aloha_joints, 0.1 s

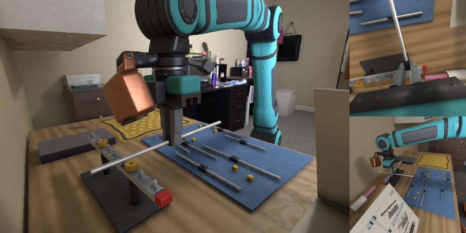R joints 1 19 81 0 80 9, 846 -20 163, -1 0 -100, 17 98 0, 15. Base. Camera 1112 200 303, -75 -60 -27, -62 79 -3
[0.025, 0.329, 1.409, -0.003, 1.404, 0.151, 0.13, 0.000, 0.000, 0.000]

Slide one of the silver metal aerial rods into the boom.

[0.004, 0.438, 1.266, -0.002, 1.436, 0.180, 0.00, 0.000, 0.000, 0.000]
